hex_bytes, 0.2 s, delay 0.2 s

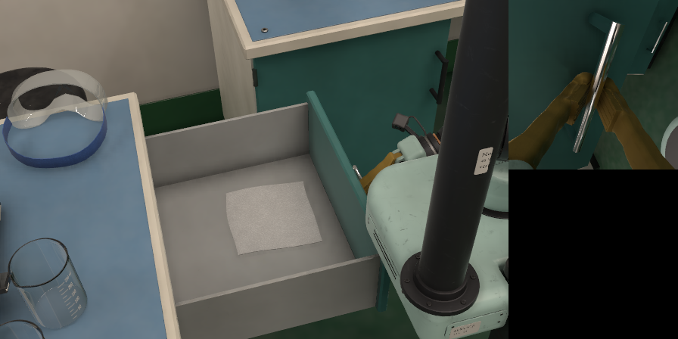R 129 837 766, -87 44 -21, 43 90 10, 2. Camera 889, -5 71 70, 100 7 0

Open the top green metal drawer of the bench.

8008167D3800800800FFF
